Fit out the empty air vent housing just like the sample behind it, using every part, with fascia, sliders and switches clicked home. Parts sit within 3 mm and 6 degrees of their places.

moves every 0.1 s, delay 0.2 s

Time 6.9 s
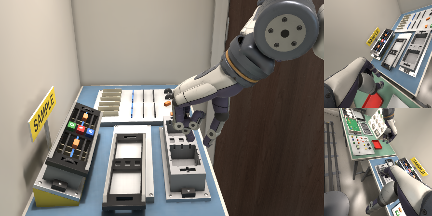C526 R565559428521598498431513429096t515488623i521606624m504606625r487607622l472604602e601551511 L516568360500600500588500453006t515469624i515439626m506456574r490460566l479461560e615524322

B500496454
B500495445
B501495438
B501495432
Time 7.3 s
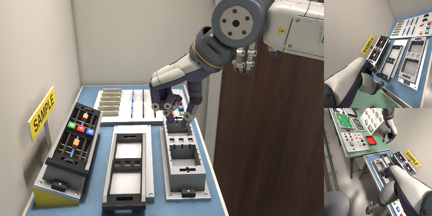C526 R564559440520598496423513437096t515488623i521606624m504606625r487607622l472604602e609551516 L507568378500600500582500443006t515469624i515439626m506456574r490460566l479461560e602524327

B501494427
B502493422
B502493420
B502494419
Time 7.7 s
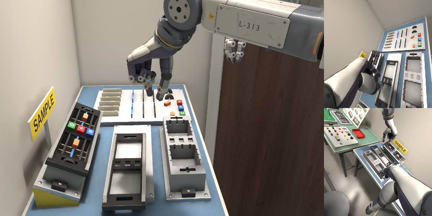C526 R564559459519598492412513454096t515488623i521606624m504606625r487607622l472604602e624551525 L496568410500600500569500428006t515469624i515439626m506456574r490460566l479461560e580524341

B503495417
B503495417
B503495419
B503495421
